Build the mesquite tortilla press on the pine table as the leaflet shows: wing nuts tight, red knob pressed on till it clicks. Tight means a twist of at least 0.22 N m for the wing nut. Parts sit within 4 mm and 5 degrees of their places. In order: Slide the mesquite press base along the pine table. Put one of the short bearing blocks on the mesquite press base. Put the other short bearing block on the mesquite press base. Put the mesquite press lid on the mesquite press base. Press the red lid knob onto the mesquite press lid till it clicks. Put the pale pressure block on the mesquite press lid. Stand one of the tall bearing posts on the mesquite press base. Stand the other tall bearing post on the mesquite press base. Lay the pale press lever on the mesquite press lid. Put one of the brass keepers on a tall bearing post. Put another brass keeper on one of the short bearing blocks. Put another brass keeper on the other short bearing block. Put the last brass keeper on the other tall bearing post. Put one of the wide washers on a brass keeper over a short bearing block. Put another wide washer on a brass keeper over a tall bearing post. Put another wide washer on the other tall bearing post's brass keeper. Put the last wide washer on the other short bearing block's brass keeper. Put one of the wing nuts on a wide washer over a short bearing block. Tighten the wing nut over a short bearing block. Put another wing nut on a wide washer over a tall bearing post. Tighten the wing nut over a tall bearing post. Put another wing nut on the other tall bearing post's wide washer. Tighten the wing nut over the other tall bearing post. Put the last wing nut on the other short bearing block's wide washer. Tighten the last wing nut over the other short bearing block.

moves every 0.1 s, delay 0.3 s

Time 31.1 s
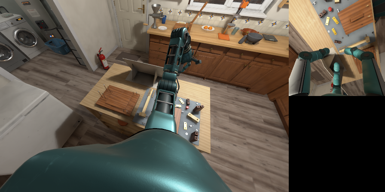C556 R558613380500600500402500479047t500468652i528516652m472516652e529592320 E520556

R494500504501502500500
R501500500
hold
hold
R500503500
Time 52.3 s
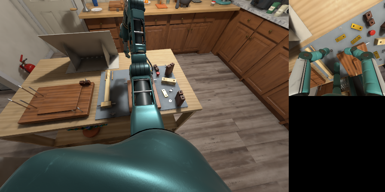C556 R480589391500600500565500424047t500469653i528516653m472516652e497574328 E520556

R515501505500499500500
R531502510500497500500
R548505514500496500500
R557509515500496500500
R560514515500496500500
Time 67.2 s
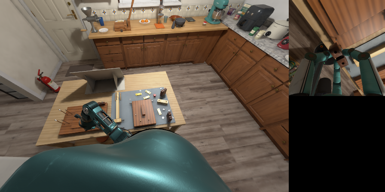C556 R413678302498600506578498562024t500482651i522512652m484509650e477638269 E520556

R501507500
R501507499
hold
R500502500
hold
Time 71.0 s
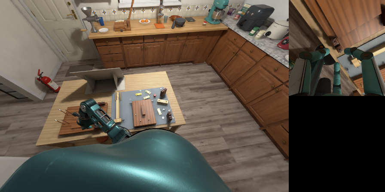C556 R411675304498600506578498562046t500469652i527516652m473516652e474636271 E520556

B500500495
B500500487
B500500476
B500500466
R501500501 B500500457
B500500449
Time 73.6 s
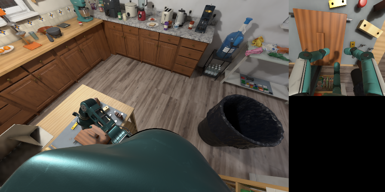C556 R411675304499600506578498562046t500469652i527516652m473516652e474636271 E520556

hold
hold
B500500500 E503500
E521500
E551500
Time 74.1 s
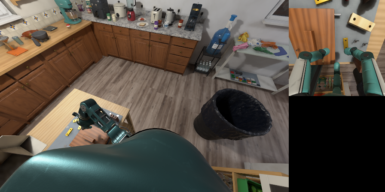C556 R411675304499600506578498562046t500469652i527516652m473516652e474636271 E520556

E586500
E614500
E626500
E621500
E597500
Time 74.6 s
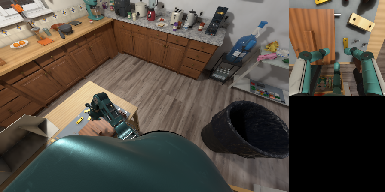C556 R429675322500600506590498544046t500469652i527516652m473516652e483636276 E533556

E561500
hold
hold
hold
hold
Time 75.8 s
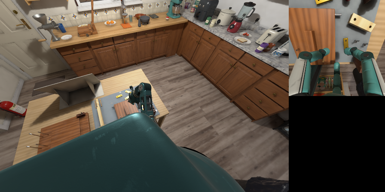C556 R485676347503600505600498494047t500468652i527516652m472516652e509636280 E564556

R472506493497480501500
R485504496498489501500
R495501498
hold
hold
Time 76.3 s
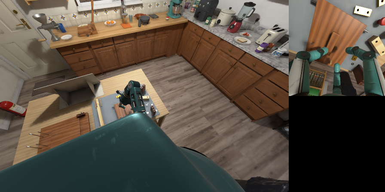C556 R468678343501600500593499537055t500464652i531518652m469518652e501631286 E564556

R500517501
R499532502
R500538501500499500500
R500532501
R501524500
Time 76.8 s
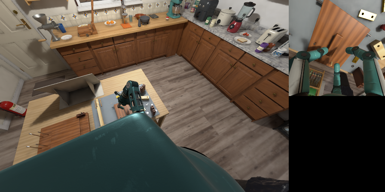C556 R466680343500600500591500540055t500464652i531518652m469518652e500631287 E564556

R500514500
R500506500
hold
hold
Rt500503500i498499500m502499500
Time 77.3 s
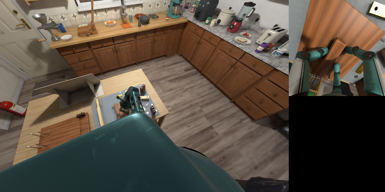C556 R466695343500600500591500541056t500464652i531518652m469518652e500630287 E564556

Rt500505500i496498500m504498500
Rt500505500
Rt500499500i496498500m504498500
Ri496498500m504498500
R501501500i496498500m504498500
Ri496498500m504498500
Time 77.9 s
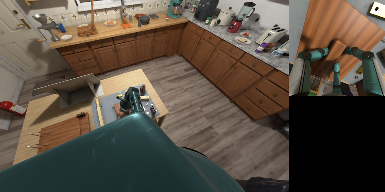C556 R466695343500600500591500541049t500467653i528516652m472516652e500630287 E564556

Ri496498500m504498500
Ri496498500m504498500
Ri496498500m504498500
Ri496498500m504498500
Ri496498500m504498500
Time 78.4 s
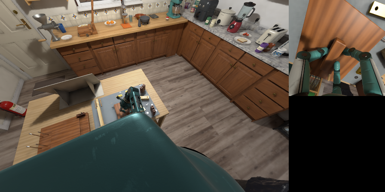C556 R466695343500600500591500541042t500464653i523513652m477513652e500630287 E564556

Ri496498500m504498500
Ri496498500m504498500
Ri496498500m504498500
Ri496498500m504498500
Ri496498500m504498500
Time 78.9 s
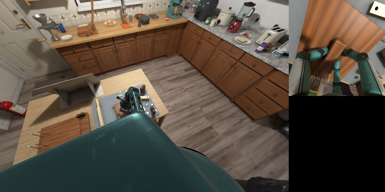C556 R466695343500600500591500541034t500465653i518510652m482510652e500630287 E564556

Ri496498500m504498500
Ri496498500m504498500
R500497500i496498500m504498500
R500492500i496498500m504498500
R499482500i496498500m504498500
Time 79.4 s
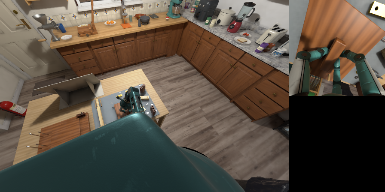C556 R466695343500600500591500541026t500465653i512507652m487507652e500630287 E564556

R499474500i499500500m505497500
R499469499t500501500m505497500
R500470499t500502500i498499499m502499499
R500480500t500515495i482489488m516491488
Rt500502500i498499500m502499500
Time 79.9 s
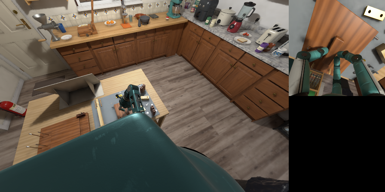C556 R466687343500600500591500541020t500464653i509505653m493504653e500631286 E564556

Rt500503501i497498501m501499501
Rt500500503
Rt500504500
Rt500506500
Rt500506500
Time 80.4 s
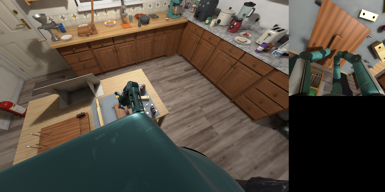C556 R466680343500600500591500541013t500471652i508504654m494504654e500630287 E564556

Rt500505500
Rt500506500
Rt500506500
Rt500505500
Rt500506500i501501499m498501499
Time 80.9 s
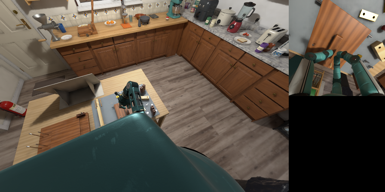C556 R466680343500600500591500541008t500479653i507504654m494504654e500630287 E564556

R500500499t500498500i508505498m491505499
R499501499t500491500i513507498m487508499
R499501499t500485500i516509500m484509500
R499501498t500483500i517510500m483510500
R499501498t500487500i514508500m486508500
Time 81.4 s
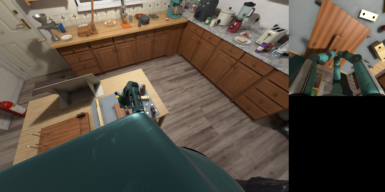C556 R466680343500600500591500541010t500484653i511506653m489506653e500630287 E564556

R499501498
R499501499500499500500
R499502499
R499501499
hold
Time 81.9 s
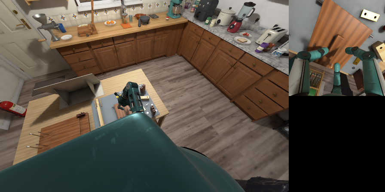C556 R466681342500600500591500541054t500465653i531518652m469518653e500631286 E564556

hold
R500512500
R500524500
R501527500
R501523500
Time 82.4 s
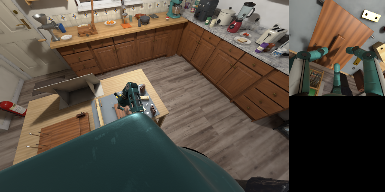C556 R465682342500600500591500542056t500464653i532518652m468518653e500631286 E564556

R500516500
R500510500
R500505500
hold
hold
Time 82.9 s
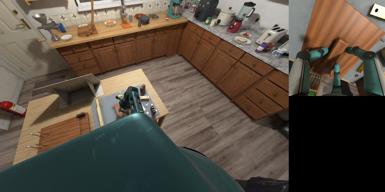C556 R465693342500600500591500542056t500464653i532518652m468518653e500631286 E564556

hold
Rt500506500i496498500m505497500
hold
Rt500506500i496498500m505497500
Rt500506500i496498500m505497500
Rt500506500i496498500m505497500
Rt500501500i496498500m505497500
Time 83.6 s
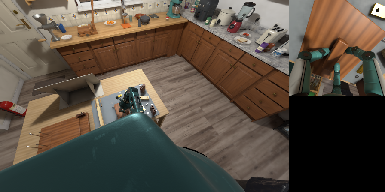C556 R465694342500600500591500542049t500469653i529517652m472516653e500631286 E564556

Ri496498500m505497500
Rt500499499i496498500m505497500
Ri496498500m502499499
Ri496498500m500500499
Ri496498500
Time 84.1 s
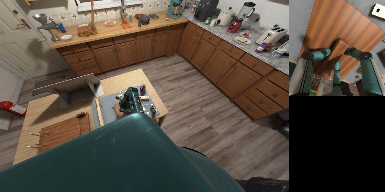C556 R465694342500600500591500542038t500472653i524514652m478513653e500631286 E564556

Ri496498500
Ri495497500
hold
Ri494497500
Ri494496499
Ri493496499
Ri492496499
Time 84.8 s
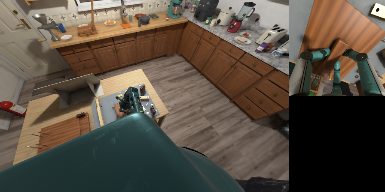C556 R465694342500600500591500542033t500470653i518510653m479512652e500631286 E564556

Ri492495498
Ri491495498
Ri490494498
hold
R499498499i493496496
R498494498t500516494i477487484m516491492
R498487498t500529487i463479469m531482480
R499477499t500538478i458476457m537479469
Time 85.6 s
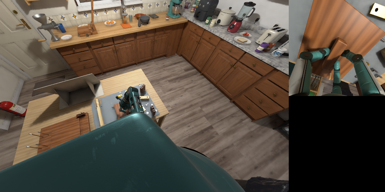C556 R465694342500600500591500542030t500469653i513508656m479512652e499631286 E564556

R499467501t500541476i465479464m524486480
R500459501t500541477i468481468m523487479
R501467499i469481469
R501481500i469481470
R500494499i470481470m522486479
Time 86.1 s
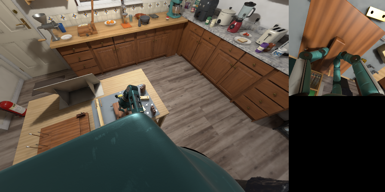C556 R466687341500600500591500542014t500467654i505503651m494503645e500631285 E564556

Ri470480470m522485479
Ri470480471m522485479
Ri471480471m522484479
R501494501501500501500i471480472m522484479
R502482509505501502500i471480472m522483478
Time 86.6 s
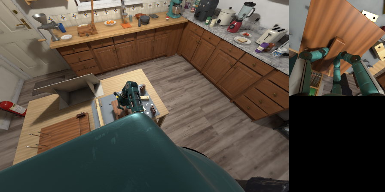C556 R465679341500600500591500542014t500467654i505503651m494503645e500631286 E564556

R506470519510503503500i472480473m521483478
R520462525513506503500i472480473m521482478
R535462524513509502500i472480473m521482477
R548466522512511502500i473480474m521482478
R553472519511512503500t500541476i473480474m521481477
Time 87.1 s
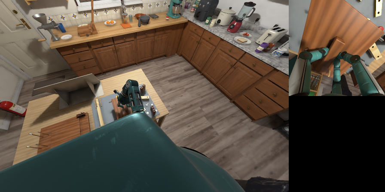C556 R466674345499600507591498540013t500467654i504503651m494503645e500631286 E564556

R556478513510513504500i474480475m521481477
R555481507508514504500i475480476m521481477
R544487499504512503500i475480477m521481477
R531492494500508503500i476480477m521480476
R515496494499504502500i476480478m521480476
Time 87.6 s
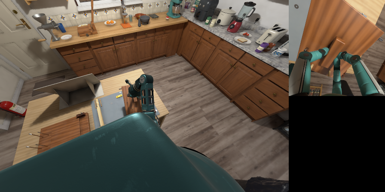C556 R489659357498596528598496521013t500467653i504503651m494503645e511632286 E564556

R505496497i477481479m521480476
Ri477481479m521480476
Ri478481479m521479475
Ri478481480m521479475
Ri479481481m521479475
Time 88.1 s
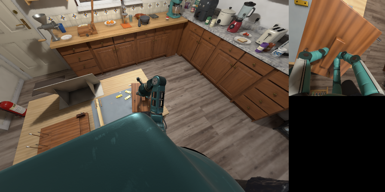C556 R503656357498595531600500508014t500467653i505503651m494503645e517634283 E564556

Ri480481482m521479475
R499495498i480481482m521478474
Rt499542476i481481483m521478474
Ri481481483m521478474
Ri482482484m521478474
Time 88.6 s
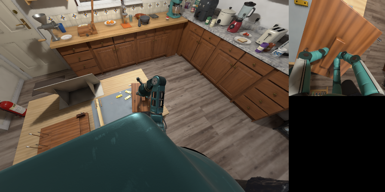C556 R503656357498595531600499508014t500467653i505503651m494503645e517634283 E564556

Rt499542476i482482485m521478474
Ri483482485m521477474 B498500500
Ri483482484m521477473 B494500500
Rt499542475i483482484m521477473 B487500499
R499496498501500501500i483482485m521477473 B479500499
Ri483482485m521477473 B471500498
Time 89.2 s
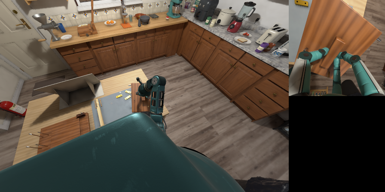C556 R503656357498595531600499508014t500467653i505503652m494503645e517634283 E564556

Ri483482485m521477473 B464500498
Ri483482485m521477473 B458500497
Ri483482485m521477473 B452500497
Ri483482485m521477473 B446500496
Rt499542475i483482485m521477473 B441500496
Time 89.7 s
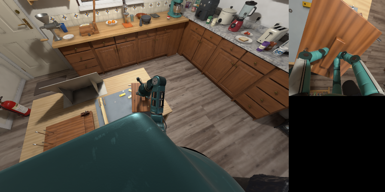C556 R503656357497595531600500509014t500467653i505503652m494503645e517634283 E564556

Rt499542475i483482485m521477473 B437500496
Rt499542475i483482485m521477473 B432500496
Rt499542475i483482485m521477473 B430500496
Rt499542475i483482485m521477473 B427501495
R499497498500500501500t499542475i483482485m521477473 B425501495
